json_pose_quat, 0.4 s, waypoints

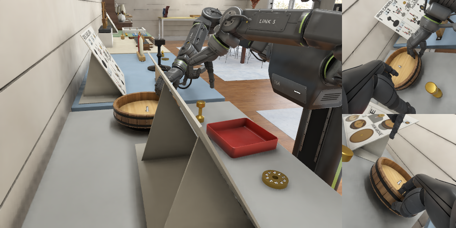R 572 -71 54, 26 20 -94, 74 59 33, 4, tips 13 31 103, 18 47 106, 1 49 105, -11 51 102, -23 60 92. L 507 67 147, 0 0 -100, -86 50 0, 51, tips 13 4 105, 12 -83 106, 5 -36 62, -9 -34 55, -18 -33 50. Base. Camera 758 753 366, -22 -89 -41, -97 23 1
{"right": {"position": [0.572, -0.071, 0.054], "rotation": [0.074, 0.428, 0.888, 0.151], "gripper": 0.004, "thumb": [0.013, 0.031, 0.103], "index": [0.018, 0.047, 0.106], "middle": [0.001, 0.049, 0.105], "ring": [-0.011, 0.051, 0.102], "little": [-0.023, 0.060, 0.092]}, "left": {"position": [0.507, 0.067, 0.147], "rotation": [0.000, 0.498, -0.867, 0.001], "gripper": 0.051, "thumb": [0.013, 0.004, 0.105], "index": [0.012, -0.083, 0.106], "middle": [0.005, -0.036, 0.062], "ring": [-0.009, -0.034, 0.055], "little": [-0.018, -0.033, 0.050]}, "base": [0.000, 0.000, 0.000]}

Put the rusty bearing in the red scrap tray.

{"right": {"position": [0.574, -0.071, 0.060], "rotation": [0.075, 0.431, 0.886, 0.153], "gripper": 0.000, "thumb": [0.023, 0.077, 0.063], "index": [0.015, 0.015, 0.085], "middle": [0.005, 0.032, 0.095], "ring": [-0.010, 0.044, 0.099], "little": [-0.023, 0.056, 0.091]}, "left": {"position": [0.508, 0.067, 0.147], "thumb": [0.012, 0.004, 0.105], "index": [0.012, -0.082, 0.106]}}
